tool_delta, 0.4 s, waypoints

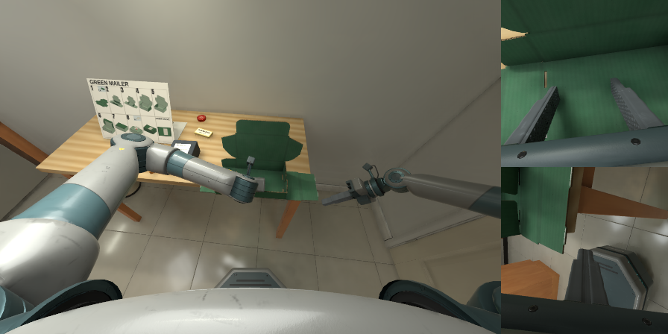R 321 658 320, -67 74 5, 74 67 -6, 0. L -7 626 417, 5 77 64, 100 0 -8, 80. Base. Head 0 52. Camera 1468, 0 79 61, 100 0 0

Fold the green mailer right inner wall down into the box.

R499501502500500500500 L493500508 B500500500 E500500
